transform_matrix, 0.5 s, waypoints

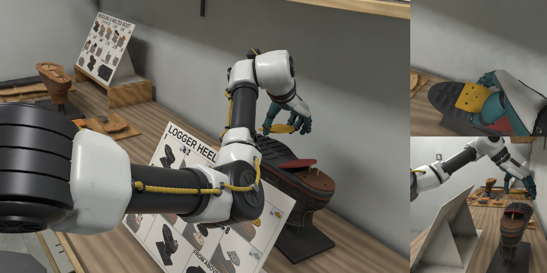R 538 -621 265, 27 14 -95, 37 -93 -3, 62, tips 14 8 124, 23 89 126, 3 81 125, -13 107 121, -28 104 102. Base. Camera -297 -311 658, 89 -13 -44, -12 -99 4
matrix: 0.888 0.371 0.272 0.538 0.345 -0.928 0.141 -0.621 0.305 -0.032 -0.952 0.265; gripper: 0.062; thumb: 0.014 0.008 0.124; index: 0.023 0.089 0.126; middle: 0.003 0.081 0.125; ring: -0.013 0.107 0.121; little: -0.028 0.104 0.102
base: 0.000 0.000 0.000

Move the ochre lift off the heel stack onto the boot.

matrix: 0.802 0.374 0.465 0.605 0.298 -0.926 0.231 -0.589 0.517 -0.047 -0.855 0.240; gripper: 0.047; thumb: 0.013 0.013 0.124; index: 0.023 0.085 0.126; middle: 0.003 0.080 0.125
